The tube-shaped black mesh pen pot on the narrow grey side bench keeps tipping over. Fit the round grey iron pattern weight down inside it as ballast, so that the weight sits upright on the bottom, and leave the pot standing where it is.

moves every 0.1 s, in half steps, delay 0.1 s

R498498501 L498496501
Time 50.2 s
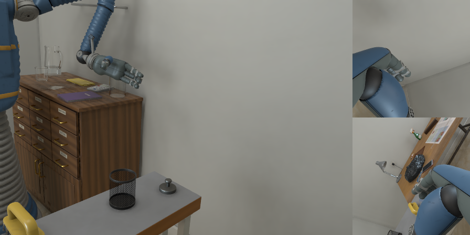C518 R315569456598510519517522404154t526483696i537667699m507668700r478668694e197470451 L440567618537505407412472463154t526517696i537333699m507332700r478331694e405463698

Li499500500m500503500
Li496500500m500531498r500517502
Li493500499m501569477r500566490
Li492500499m503586440r502594454
Li494500499m503562433r504580417
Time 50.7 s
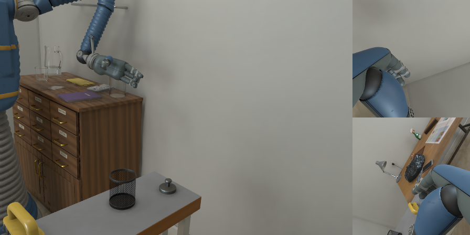C518 R315569456598510519517522404154t526483696i537667699m507668700r478668694e197470451 L440567618537506407412472463141t526517696i533334698m507368695r478357695e405463698

Lm503527452r504537426
hold
Lm500502490r500500488
Lm500500493r500500497
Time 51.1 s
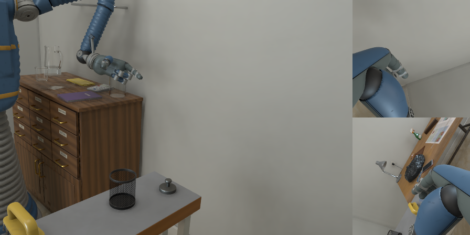C518 R315569456598510519517522404154t526483696i537667699m507668700r478668694e197470451 L440567618537506407412472463110t527518696i527334697m511430627r482436609e405462698

hold
Lm500500498
L498496496t500495501i499513502
L507496481502500499500t500488502i499520503
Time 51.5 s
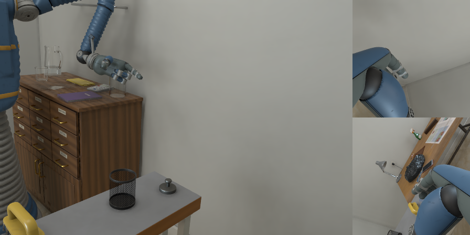C518 R315569456598510519517522404154t526483696i537667699m507668700r478668694e197470451 L440567618537506407412472463110t526518696i527334697m511430620r482436606e405463698

L516494459504502498500i500518502
L532492432508502498500t500487500i500513500
L542492410513502499500t500490500i500510500
L551490392517502499500t500490500i500511500
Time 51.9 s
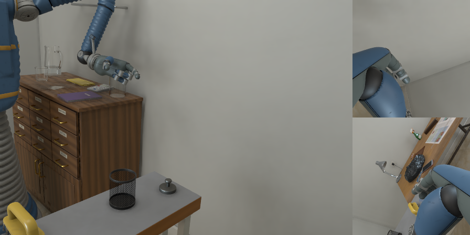C518 R315569456598510519517522404154t526483696i537667699m507668700r478668694e197470451 L443567612537507407411473463086t526504698i527355700m510430620r482436606e406463696

L553490382519504498500t500488500i500512500e508464399
R496496500 L557488376522506499500t500489500i500511500e502458386
L557490376523506498500t500490500i500511500e498456377
L559490375525504497500t500490500i500512500e491456374
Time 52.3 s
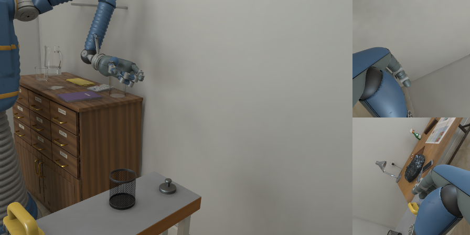C518 R316569456598510519517522404154t526483696i537667699m507668700r478668694e197470451 L452566594535514407410478463064t527490698i527370700m510430620r482436606e408458682

L559492375526504499500t500490500i500512500e485458370
L558494373526504499500t500490500i501512500
L558496373528504498500t500490500i500506500
L558498373527504496500t500490500i500505500
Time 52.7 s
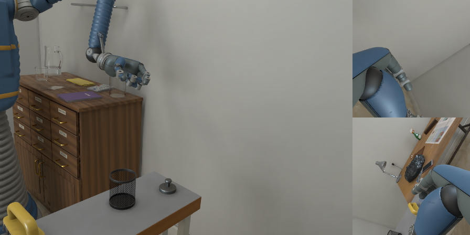C518 R315569456598510519517522404154t526483696i537667699m507668700r478668694e197470451 L463567573532525409408484463045t526478698i527384700m511430620r482436606e407452664

L557502376527504496500t500489500
L556504374525504497500t500499500i500503500e466492361
L557508376525504497500t500491498i501510498m500500497r500500498
L557512376525502497500t500495500i500501500m500499500r500499500
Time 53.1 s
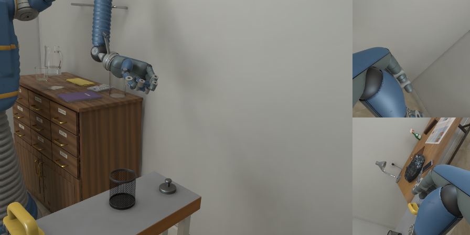C518 R315569456598510519517522404154t526483696i537667699m507668700r478668694e197470451 L471568555530536412407490465033t526467698i527387700m511430620r482436606e403449644

L555518377525502497500t500491499i500505499m500500498r500500499
L553526378522502496500t501488498i501508498m500500495r500500495
L549534384521502497500t500501500i499497500m500500501r500500501
L543540398518500496500
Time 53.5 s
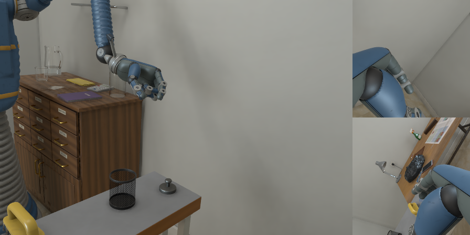C518 R315569456598510519517522404154t526483696i537667699m507668700r478668694e197470451 L483572532527548417406496467020t527458697i528395699m511430617r482435604e398452624

L535542415514500498500m500500504r500500504
R500496504 L524540438510498498500m500500502
L516534459
L509524478
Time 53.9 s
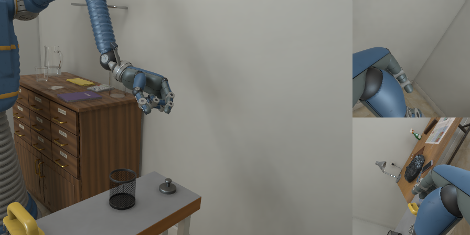C518 R315569456598510519517522404154t526483696i537667699m507668700r478668694e197470451 L489580516525555420405499469027t526462698i527389700m511430619r482435607e395461610

L506514490
L504506498501498497500
hold
hold
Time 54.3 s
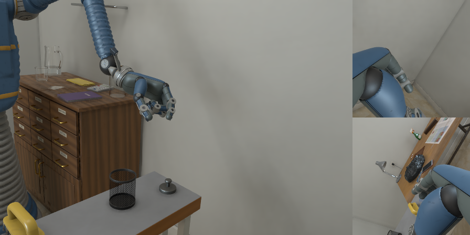C518 R315569456598510519517522404154t526483696i537667699m507668700r478668694e197470451 L491584512527556421405500468027t526462698i527388700m511430620r482435607e394466605

hold
hold
hold
L501494506
L502494508
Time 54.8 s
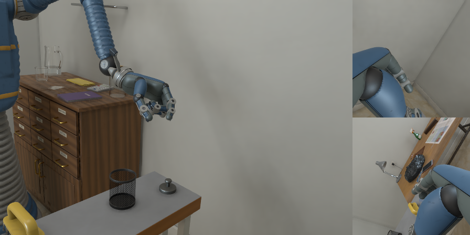C518 R315569456598509519517522404154t526483696i537667699m507668700r478668694e197470451 L491584512527556422405500467027t526462698i527388700m511430620r482435607e394466604

L502492508
hold
L500496504
hold
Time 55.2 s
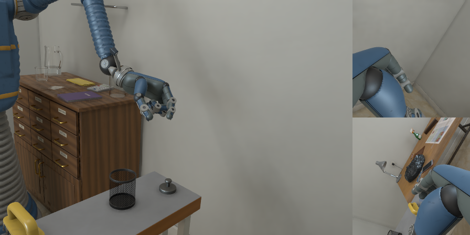C518 R315569456598509519517522404154t526483696i537667699m507668700r478668694e197470451 L491584513527556422405500467027t526462698i527388700m511430620r482435607e394466605

hold
R499498503 L500498504
R499504503e508512498 L500506504e497522488
R499518503e508524498 L500518504e497536488
R499536503e510542498 L499538503e497554488
R499552503e512558497 L499554503e502570490
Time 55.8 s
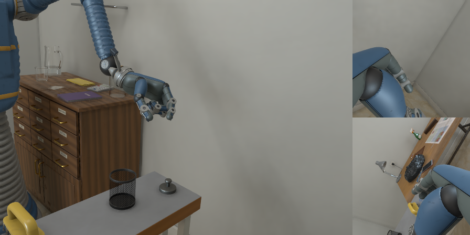C518 R315570456598510519517522404154t526483696i537667699m507668700r478668694e197471451 L491585513527556422405500467027t526462698i527388700m511430620r482435607e394467605

R499558503e514564496 L500560504e503576492
R500558504e514566496 L500560504e503576492
R500554504e512560497 L500554504e501572493
R500550504e510558498 L500550504e501570493
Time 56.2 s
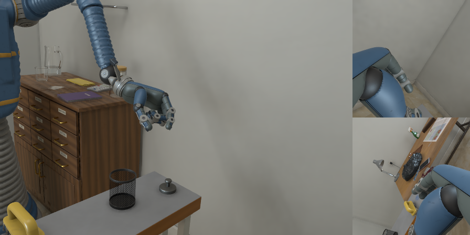C518 R315580456598509519517522404154t526483696i537667699m507668700r478668694e197481450 L491595513527556422405500467027t526462698i527388700m511430620r482435607e394476604

R499550503e508554498 L500548504e501568493
R499548503e508554498 L499548503e501568493
R499548503e509552500 L499548503e501566493
R499546503e509552500 L499548503e501566493
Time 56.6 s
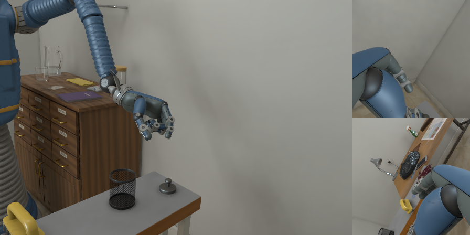C518 R315589456598509519517522404154t526483696i537667699m507668700r478668694e197490450 L491604513527556422405500467027t526462698i527388700m511430620r482435607e394485604

R499548503e509552500 L500548504e501566493
R499548503e509554500 L500548504e499566494
R499542503e505548502 L500542504e497562495
R499528503e504536503 L499530503e497550495
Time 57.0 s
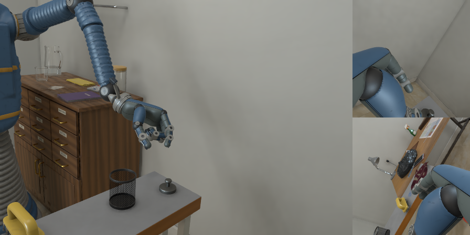C518 R315597456598509519517522404154t526483696i537667699m507668700r478668694e197498450 L491612513527556422405500467027t526462698i527388700m511430620r482435607e394494604

Le499534494
hold
hold
hold
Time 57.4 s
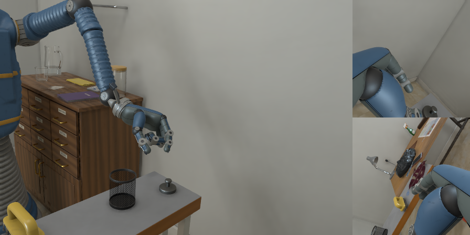C518 R315601456598509519517522404154t526483696i537667699m507668700r478668694e197502451 L491616513527555421405501467027t526462698i527388700m511430620r482435607e394498605

R501500502
hold
L501498502
L506504490
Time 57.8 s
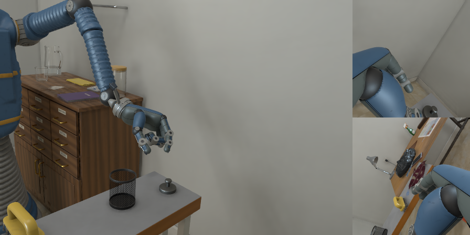C518 R315601456598509519517522404154t526483696i537667699m507668700r478668694e197502451 L491616513527556422405500467027t526462698i527388700m511430620r482435607e394498604

L514514474
L524528451
L530538433
L535546419
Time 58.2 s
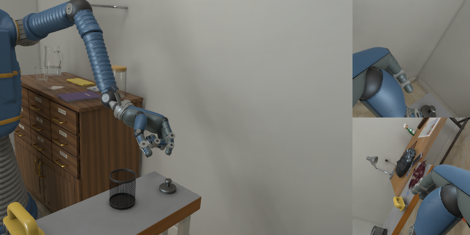C518 R315601456598510519517522404154t526483696i537667699m507668700r478668694e197502451 L493618509527556421405500468027t526462698i527388700m511430620r482435607e394502602

L535550410
L532548418500498500500
L524542429
L517532448
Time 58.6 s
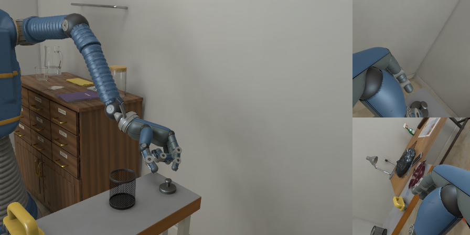C518 R315602456598510519517522404154t526483696i537667699m507668700r478668694e197502451 L500627495526556421405499469027t526462698i527388700m511430620r482435607e392519594

L509522463
L503516474
R500496504 L502510486
L499506494
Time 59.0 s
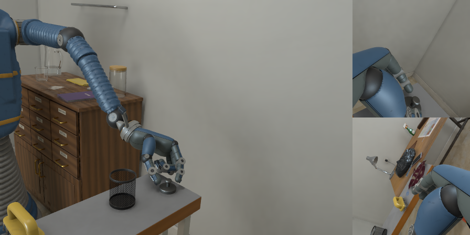C518 R315601456598510519517522404154t526483696i537667699m507668700r478668694e197502451 L503632486526556421405499468027t526462698i527388700m511430620r482435607e388532588

hold
R499496503 L498500505
L499498507
hold
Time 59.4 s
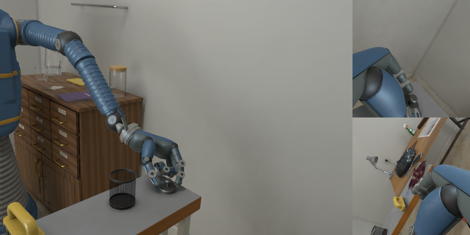C518 R315601456598510519517522404154t526483696i537667699m507668700r478668694e197502451 L503633484527556422405500468027t526462698i527388700m511430620r482435607e387535587

hold
L498494510t500498500i500502500
L497494512t500489500i501510500
L497492512t500488500i501511500
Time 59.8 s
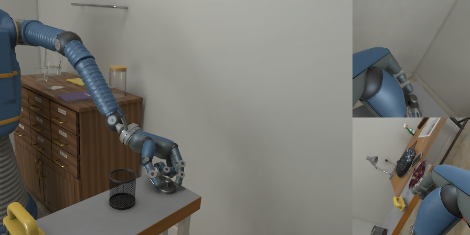C518 R315601456598510519517522404154t526483696i537667699m507668700r478668694e197502451 L503633484527556422405500468026t526461698i527389700m511430620r482435607e387535587

Lt500489500i501512500
Lt500491500i501511500
Lt500491500i501504500
Lt500503500
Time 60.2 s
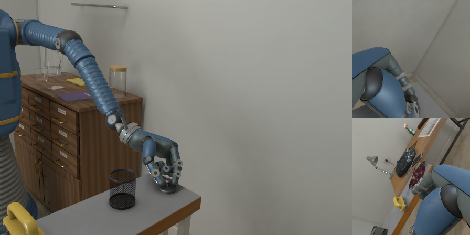C518 R315601456598509519517522404154t526483696i537667699m507668700r478668694e197502451 L503633485527556422405500467006t526449698i529403700m511430620r482435607e387534587

Lt501495498i501507498m500500498r500500498
Lt501488496i502516495m500501495r500500495
Lt502480494i503521493m500501495
L497488508m500501495r500500495
L497476508t502480494i503519494m500500495r500500495
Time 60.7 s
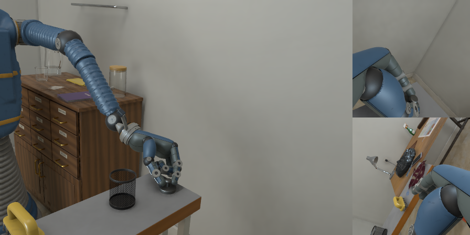C518 R315601456598510519517522404154t526483696i537667699m507668700r478668694e197502451 L503633485527556422405500467004t526448697i529405699m511431616r482435602e387534587

L499460507m500500495
L498444505m500500495r500499496
L492424502500502500500t504481494m500500495r500499496
L484414499500504500500e485442492
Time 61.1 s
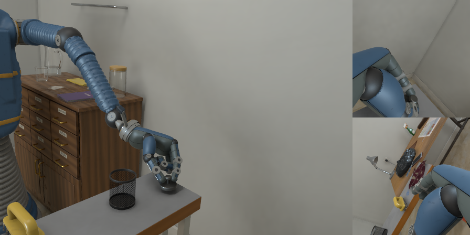C518 R315601456598509519517522404154t526483696i537667699m507668700r478668694e197502451 L503630485527556422405500467003t525447697i529405700m511431611r482435598e387530587

L470400488500508500500m500500495r500499496e483430492
L453398476500510500500e480426494
L434408463501512502500t505482495m500499496r500498497e474430492
L417424451501514502500e468444484
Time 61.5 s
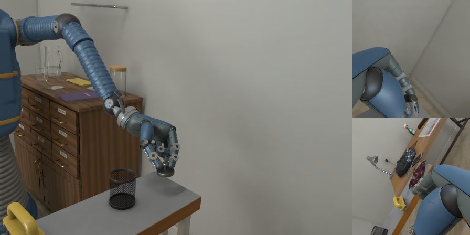C518 R315601456598509519517522404154t526483696i537667699m507668700r478668694e197503451 L498614482525555421405500470003t525447697i529405700m511431604r482434592e385515587

L404448441501516502500m500498498r499498498
L398468438500516500500
L402484442500514500500
L414492448
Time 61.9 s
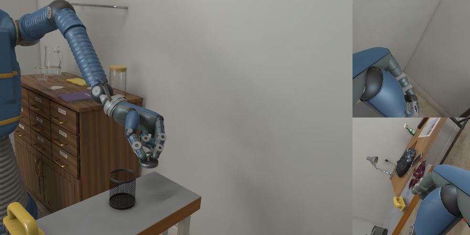C518 R315601456598509519517522404154t526483696i537667699m507668700r478668694e197503451 L486605475520556420403500476004t526447697i529405700m511429602r481431590e380504585

L430498460498508501500
L445498468
L465498481
L477496489
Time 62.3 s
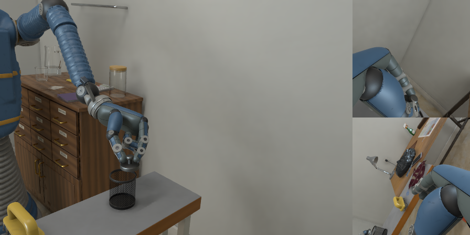C518 R315601456598509519517522404154t526483696i537667699m507668700r478668694e197502451 L471604465516556419402501481004t526447697i529405700m511428602r481431590e374502581

hold
hold
hold
hold
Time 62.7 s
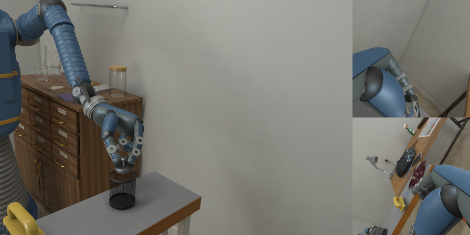C518 R315601456598510519517522404154t526483696i537667699m507668700r478668694e197502451 L468604463515556418402500482004t526447697i529405700m511428602r481431590e373502580

L499498503
L498500501
L497506499
L497508499
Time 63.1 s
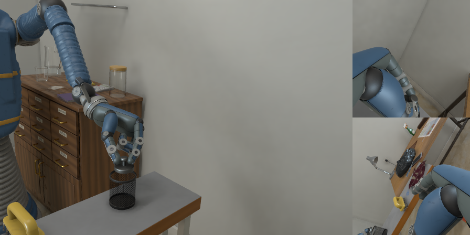C518 R315601456598510519517522404154t526483696i537667699m507668700r478668694e197502451 L468605463514556418402500483004t526447697i529405700m511428602r481431590e373502580

L498512501
L499514503
L500520504
L501522506
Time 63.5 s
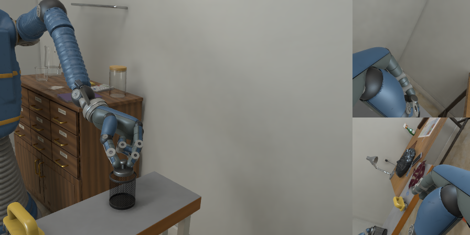C518 R315601456598510519517522404154t526483696i537667699m507668700r478668694e197502451 L468607462514556418402500483004t526447697i529405700m511428602r481431590e373504580

L501524506
L501522506
L500518504t505481495
L498512505
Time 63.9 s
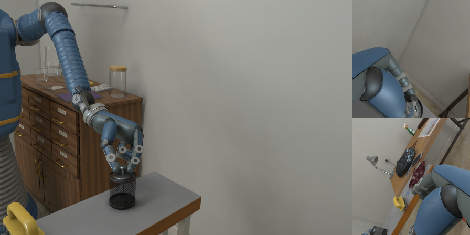C518 R315601456598510519517522404154t526483696i537667699m507668700r478668694e197502451 L468611462514556418402500483004t526447697i529405700m511428602r481431590e374508579

L500504504
hold
hold
hold
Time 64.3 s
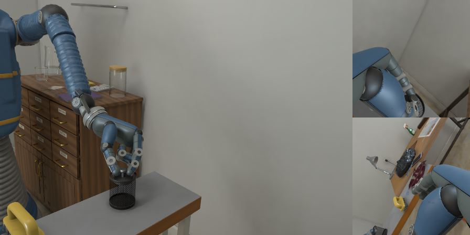C518 R315601456598510519517522404154t526483696i537667699m507668700r478668694e197502451 L468614462515556418402500483004t527447697i529405700m511428602r481431590e375510579

L498498505t503486496i502515495
Lt501495499i501505499
Lt500501500i500499500
Lt500502500i500498500
Lt501503500i500497500
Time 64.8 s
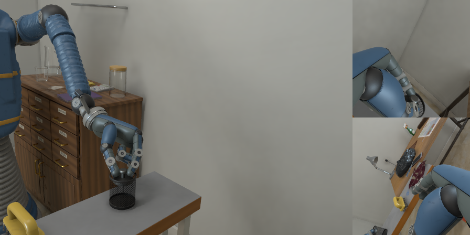C518 R315601456598510519517522404154t526483696i537667699m507668700r478668694e197502451 L468614462515556418402500483007t526449698i529403700m511428602r481431590e375510579

Lt501502500
Li499497500m500502505r500502506
Li499497500m500504507r500502508
L501496506m500499509r501502508
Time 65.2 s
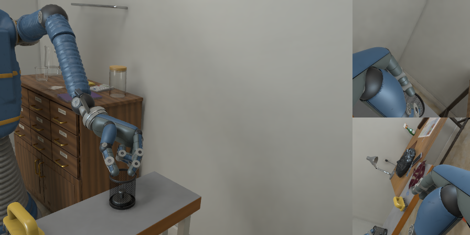C518 R315601456598509519517522404154t526483696i537667699m507668700r478668694e197502451 L468614462515556418402500483010t527451698i529401700m511429603r481432591e375510579

L500486509t500501500m500500506r501501509
L499474516r501502507
L496458533m499500503
L493446550m499500504r500501502
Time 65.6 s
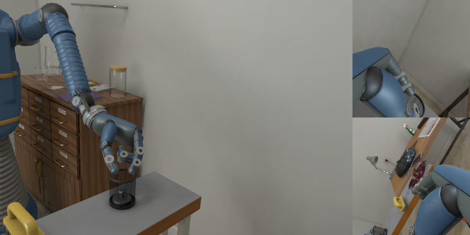C518 R315601456598509519517522404154t526483696i537667699m507668700r478668694e197502451 L468612463515555418402500482011t527451698i528399700m511431612r482435604e375508580

L489442576r500500502
L487444595m500500504
L485452609m500500504e525420563
L482460612r500500501e527428567
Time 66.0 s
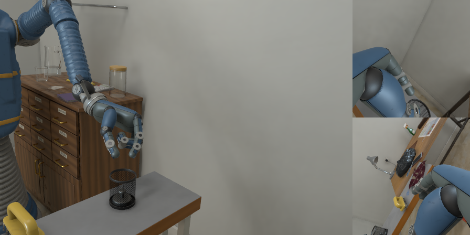C518 R315601456598509520517522404154t526483696i537667699m507668700r478668694e197502451 L466603475516555418402501481011t527452698i528398700m511431616r482435606e376495586

L484470603m500499503e527444562
R501498502 L485478586e526460556
L489486565e522476543
L491490546e518488529
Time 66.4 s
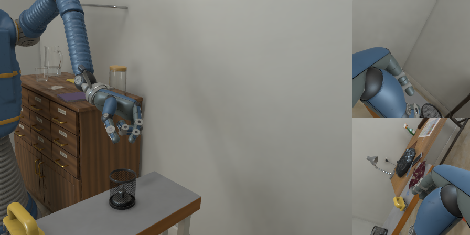C518 R315601456598509519517522404154t526483696i537667699m507668700r478668694e197502451 L463598490516555418402501482012t527452698i528398700m511430620r482435606e380483597

Le512498516
R499496503 L498496514
hold
hold
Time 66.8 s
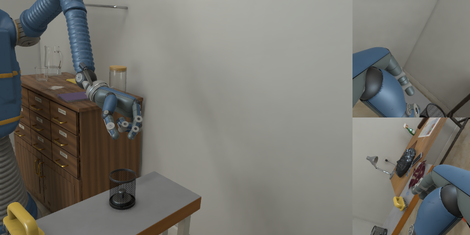C518 R315602456598510519517522404154t526483696i537667699m507668700r478668694e197503451 L462598495515556418402500482012t527452698i528398700m511430620r482435606e381480601

hold
hold
hold
hold
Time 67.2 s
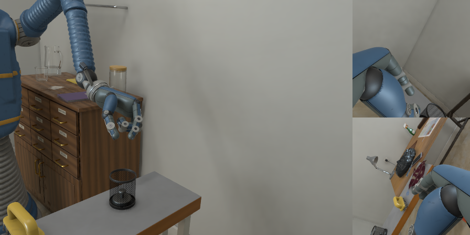C518 R315601456598510519517522404154t526483696i537667699m507668700r478668694e197502451 L462598495515556418402500482012t527452698i528398700m511430620r482435606e382480602

hold
hold
hold
hold
